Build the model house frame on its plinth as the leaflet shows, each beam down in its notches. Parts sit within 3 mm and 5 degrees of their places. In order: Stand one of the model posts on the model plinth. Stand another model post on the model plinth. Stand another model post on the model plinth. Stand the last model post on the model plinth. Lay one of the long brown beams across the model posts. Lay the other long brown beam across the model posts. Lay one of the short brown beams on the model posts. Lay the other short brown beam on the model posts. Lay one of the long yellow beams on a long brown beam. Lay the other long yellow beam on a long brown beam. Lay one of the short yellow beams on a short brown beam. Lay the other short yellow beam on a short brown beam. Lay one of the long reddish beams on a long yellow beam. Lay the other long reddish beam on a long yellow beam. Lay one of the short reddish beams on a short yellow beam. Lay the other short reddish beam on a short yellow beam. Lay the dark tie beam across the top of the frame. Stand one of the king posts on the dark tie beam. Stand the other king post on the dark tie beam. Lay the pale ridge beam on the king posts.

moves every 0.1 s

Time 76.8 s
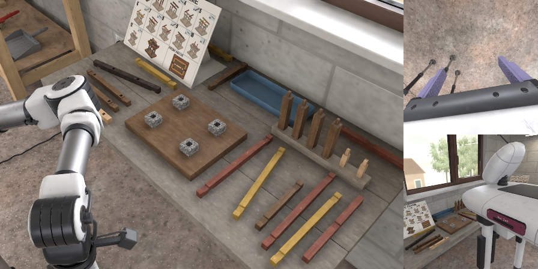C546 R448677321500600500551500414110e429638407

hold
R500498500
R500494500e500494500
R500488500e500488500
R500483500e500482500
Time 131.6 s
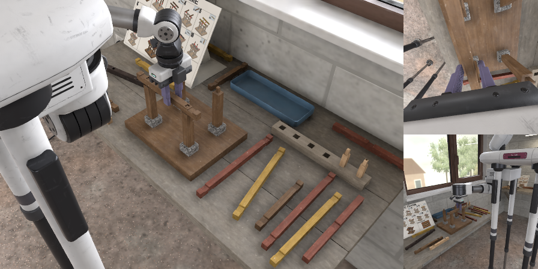C546 R476684461500600500572500569032e387609456

R500482499
R500474500
R499473500
R499480501
R500491500
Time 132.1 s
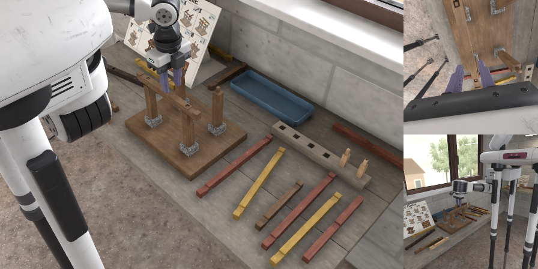C546 R476673461500600500572500570032e386603454

R500498500
hold
hold
B500501500
B500505500
B501510500
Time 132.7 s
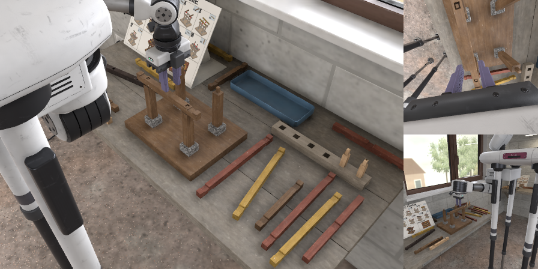C546 R475672461500600500572500569032e386603455

B501516500
B501521500
B501526500
B502530500
B502534501
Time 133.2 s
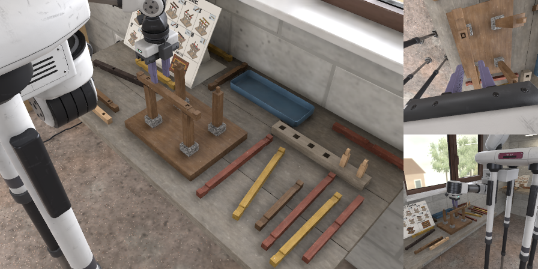C546 R467672472500600500572500569032e378603464

B502537501
B502539500
B503540500
B503542500
B503543501
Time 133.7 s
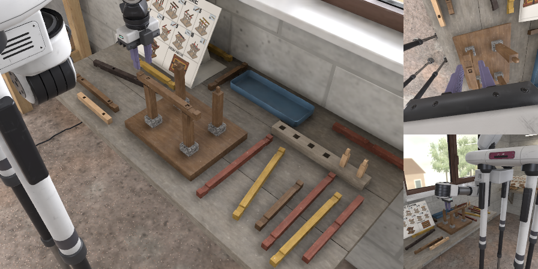C546 R452672489500600500572500570032e364603480

B502542501
B502541500
B502539500
B503537500
B502534501
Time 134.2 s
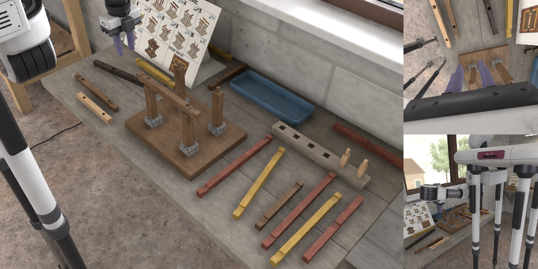C546 R438672505500600500572500570032e350603497

B502531500
B502527500
B501522500
B501517501
B501512500
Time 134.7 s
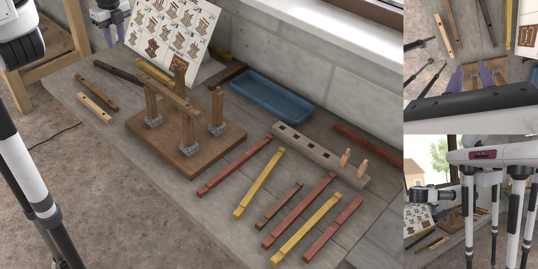C546 R430672515500600500572500570032e340603507

B500507500
hold
hold
hold
hold
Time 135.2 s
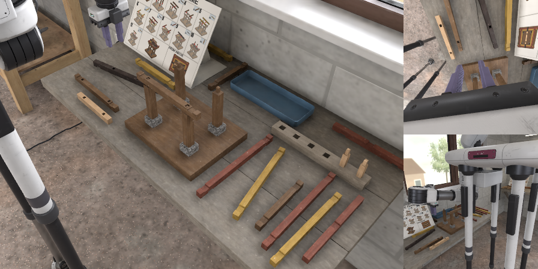C546 R429672515500600500572500570032e339603508

hold
hold
hold
R494511502
R487523503
R480531504
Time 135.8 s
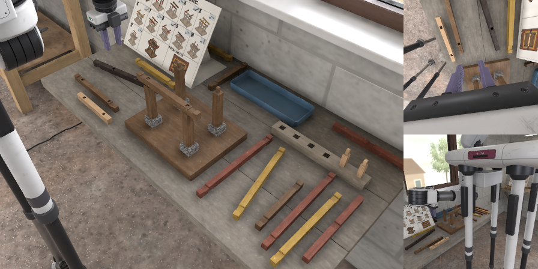C546 R426677516500600500572500570032e337605507

R476536505
R475538505500501500500
R475539505
R475539506
R475539506
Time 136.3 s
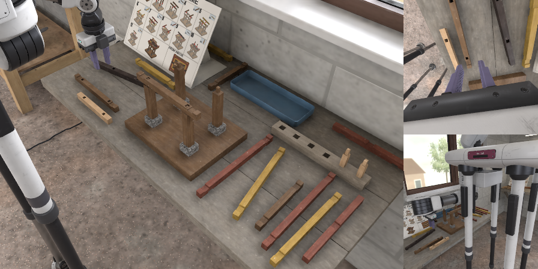C546 R413698519500600500572500569032e328615501

R478539505
R482538503
R488532501
R494524500e498517497
R498513500
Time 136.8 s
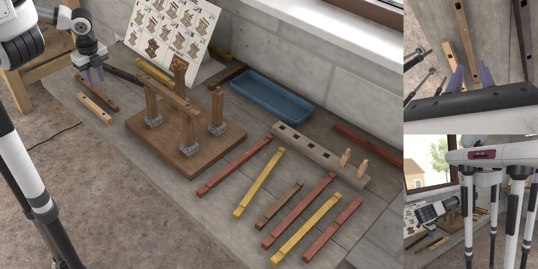C546 R405716521500600500572500569032e324624497

hold
hold
R501515499
R501530498
R502533498
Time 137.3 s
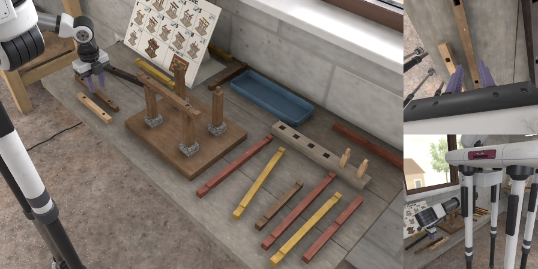C546 R405724520500600500572500569032e325629497

R502526499
R501515500
hold
hold
R500500500500501500468
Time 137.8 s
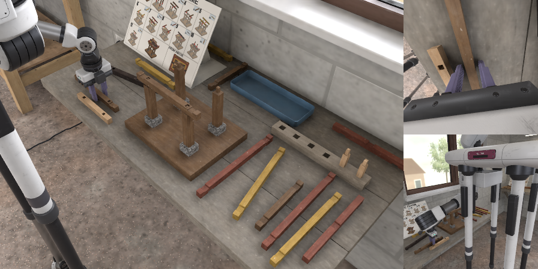C546 R405731520500600500572500569032e327633499

R500500500
hold
hold
hold
hold
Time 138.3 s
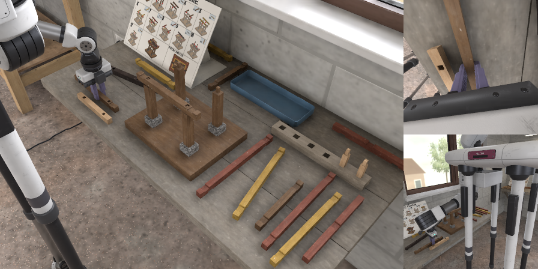C546 R405731520500600500573500569017e327633499

R500498500
R500492500
R500485500e496494497
R500480499
R501480499
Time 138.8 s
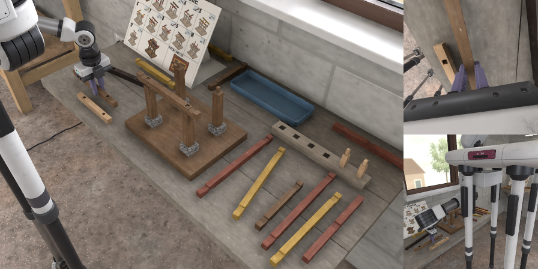C546 R405724520500600500573500569017e326630498

R500488499
R500496500
hold
hold
R502485500
R505470500
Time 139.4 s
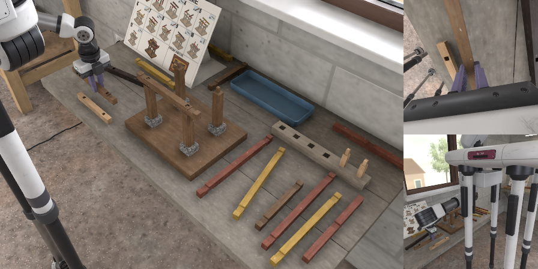C546 R406720520500600500573500569017e325627498

R512461501
R520458501
R531462500e519487519
R541470499e527495526
R547478497
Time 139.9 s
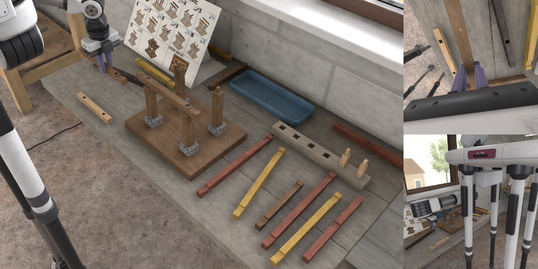C546 R417701520500600500573500569017e333618506

R549482494
R549481489
R547480485
R545480482
R544481480
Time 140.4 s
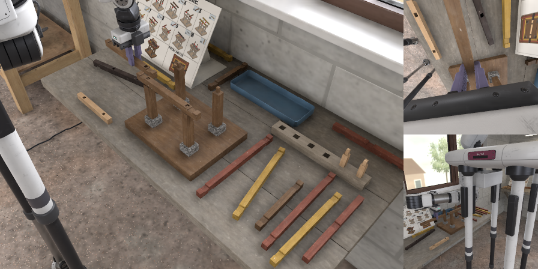C546 R445689513500600500573500569017e356615520

R543481479
R542482478500499500500e545498514
R542482477e548497511
R541482475
R541482474
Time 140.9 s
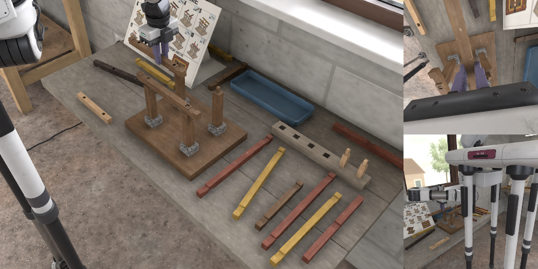C546 R468679501499600500572501569017e382612527

R542482474
R542483472
R542485471
R541493472
R538502476
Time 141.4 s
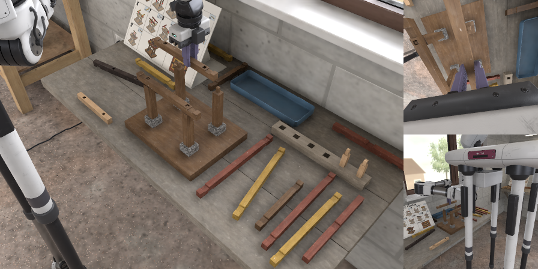C546 R489672487499600500572501569017e410608525

R526513484
R513519492
R504514498
hold
hold
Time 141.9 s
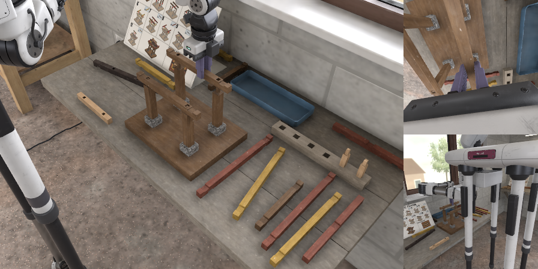C546 R498678481500600500572500569017e419611524

hold
R500501500
R500502500
R500504500
R500507500
R500509500
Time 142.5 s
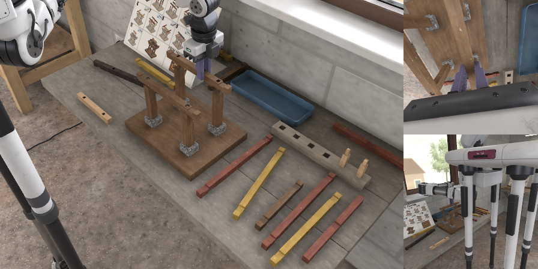C546 R498680481500600500572500569017e419612524

R500509500
R500510500
R501509500
R501505499
hold
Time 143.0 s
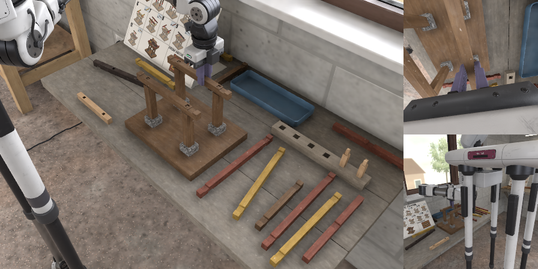C546 R499684481500600500572500569017e420614524

R499500500
hold
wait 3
R500500500500500500515
hold
hold
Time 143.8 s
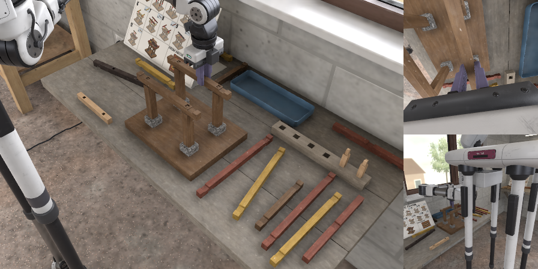C546 R498684481500600500572500569017e419614524

hold
hold
hold
R500492501
R500478502500501500500
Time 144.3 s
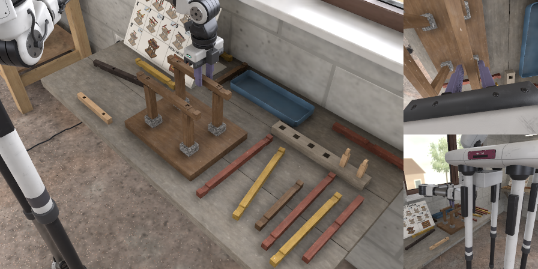C546 R498683481500600500572500569032e419614524

R502474509500505500500
R507483519499511501500
R509495525499514502500
R509505524499515502500
R509510521499516502497
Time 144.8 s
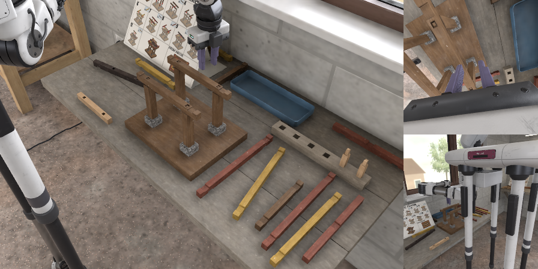C546 R502676491498600499584503554032e419611524

R508511519499516502507
R508512519499515501500
R508513520500515501500
R507514520500515502500
R506513519500515502500
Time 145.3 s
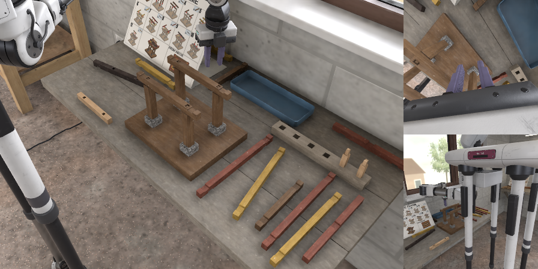C546 R506683501494600498596507527029e422616523

R506513519500515502500
R507512519500515502500
R507512519500516502500
R507513520500516502500
R507513521500515502500
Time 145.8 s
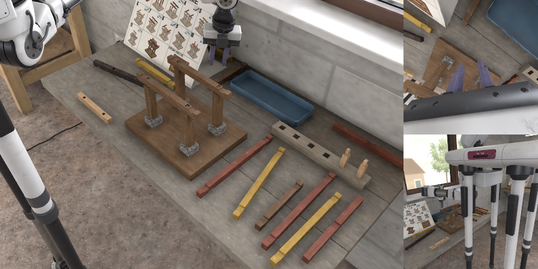C546 R510690512489599500599511498029e427619521

R508513520501515502500
R508513519501515501500
R507513519501516501500
R506514520501516502500
R507514519501515502500
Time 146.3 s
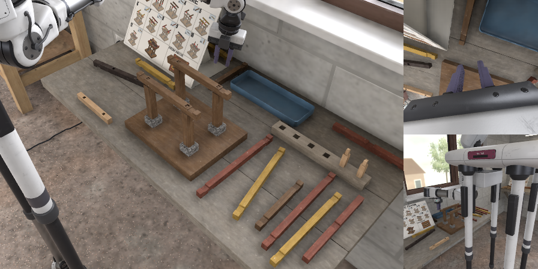C546 R513697522486599504594514469029e432623519

R508514519501515502500
R508514520501515502500
R508514520501515501500
R507515519501515501500
R506516520502516501500
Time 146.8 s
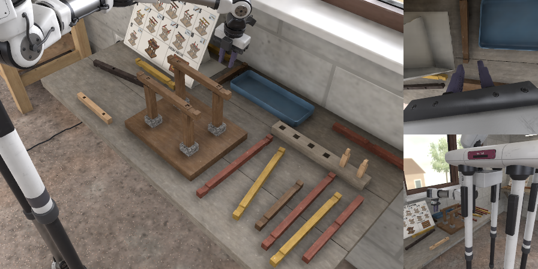C546 R517705533485598510581518444029e439627515

R506518520502516501500
R505521518502513501500
R503523515501508501500
R501518510501504501500
R500509504
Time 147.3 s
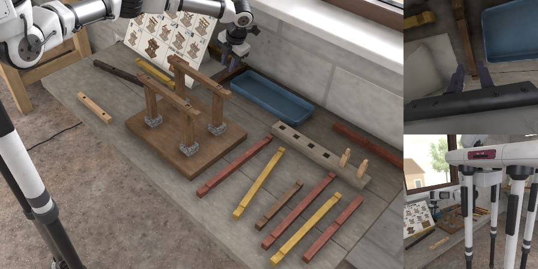C546 R520716542485598515568521430029e444633511

hold
R500500500500500499500
R500500500
hold
hold
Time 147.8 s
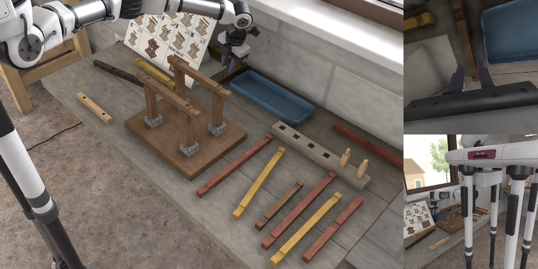C546 R519717542486598515568521429029e444634511

R497515502
R495529504
R494534505
R496527505
R497515503
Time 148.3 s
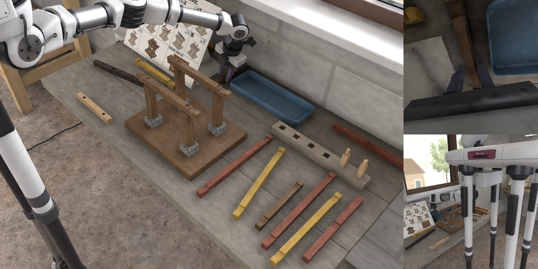C546 R517729544486598515568521430029e445641509

hold
R500500500
R501500499500500500471
hold
R500500500
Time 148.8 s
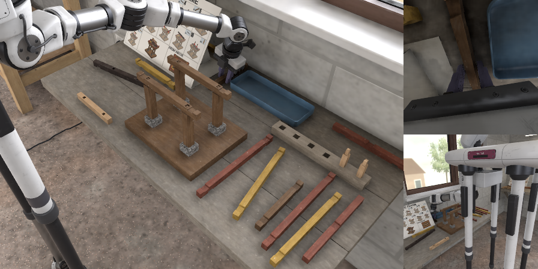C546 R517730544486598515568521430028e445641508

hold
hold
hold
R500498500
R501492499
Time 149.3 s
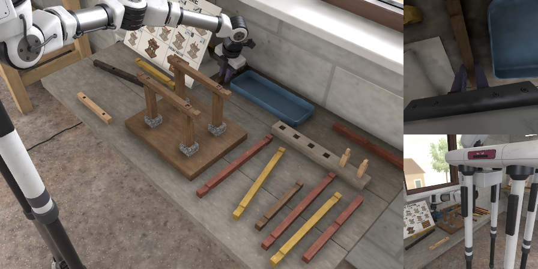C546 R517730544486598515568521430017e445641508

R502485497
R503481497
R502481497
R501488499
R500496500
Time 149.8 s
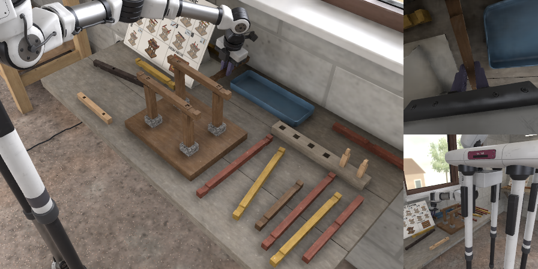C546 R518722543486598515568521430017e444636511

hold
hold
R502485497
R504470494
R503458491499500499500
R501453487498500498500
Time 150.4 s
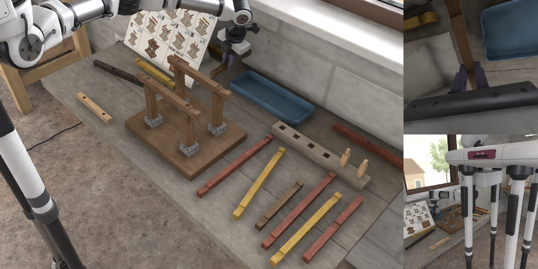C546 R519711540487598515568520429017e442630513

R496452484497500498500
R490454481497500498500e478476514
R485456478497500498500e474479514
R480459477497500498500
R473464474497500499500
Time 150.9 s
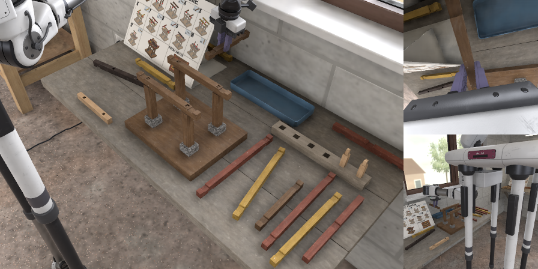C546 R513686530491599511569514429017e429617520

R468469472497500499500
R465475470497500498500
R463480469497500498500
R461485469497500499500
R460489470497500499500
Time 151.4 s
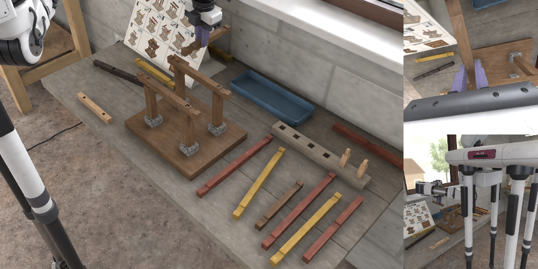C546 R494673514495600507569509428017e408608526

R459491470497500498500
R459492470497500498500
R459493470497500498500
R458496470497500499500
R459504472497500499500
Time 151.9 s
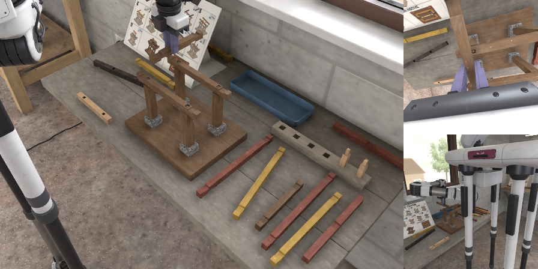C546 R474669500499600503569503428017e387606527

R463513474497499499500
R476520482
R489523490499500500500
R497515496
R499505499
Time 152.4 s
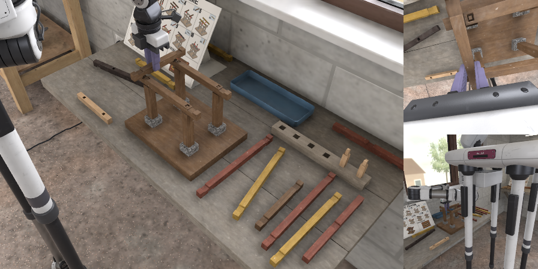C546 R461678490500600500569500428017e379610526

hold
R500500500
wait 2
R500501501
R500503501
R500505500
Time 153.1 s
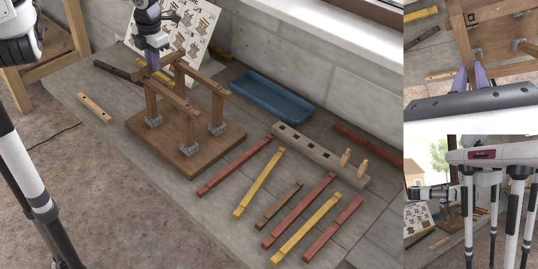C546 R461679490500600500569500428017e378610526

R500505500
R500505500
R500503500
R500501500
hold
hold
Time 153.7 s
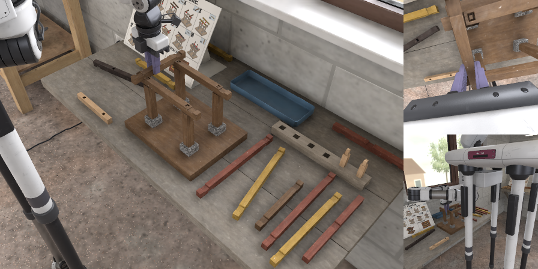C546 R461681490500600500569500428017e378611526

R500500500500500500515
hold
hold
hold
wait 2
R500492500e498499500
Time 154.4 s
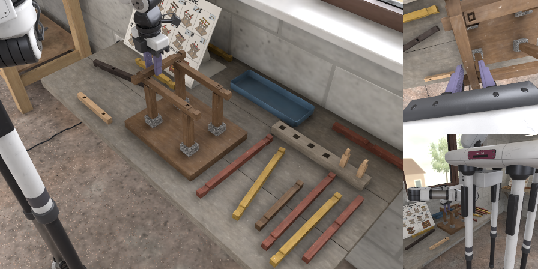C546 R461681490500600500569500428032e378611526

R501477499e500494499
R510472490e512488501
R525477476
R534490465
R536502461
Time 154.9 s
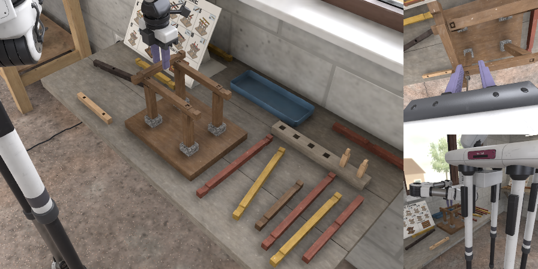C546 R470670481500600501569500428032e392606527

R535511460
R535516460
R536518461499499499500
R537518462
R538518463
